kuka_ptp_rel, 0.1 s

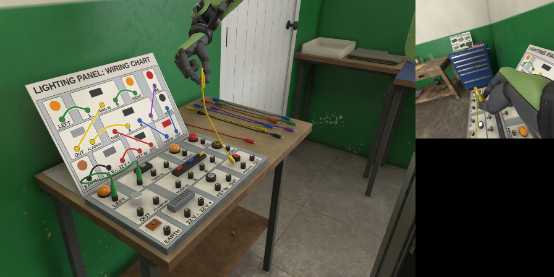R joints -41 101 88 51 122, 407 -367 1086, -21 70 -69, 96 29 0, 0, tips 15 37 124, 16 59 125, 7 45 63, -11 43 56. Torso joints 818. Camera 588 395 1332, -22 -86 -47, -97 25 1

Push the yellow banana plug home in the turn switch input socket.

PTP_REL {A1 1.09, A2 -1.87, A3 1.06, A4 -3.33, A5 1.15}
GRIP(0.0)
SET_torso({t1 -1.4})
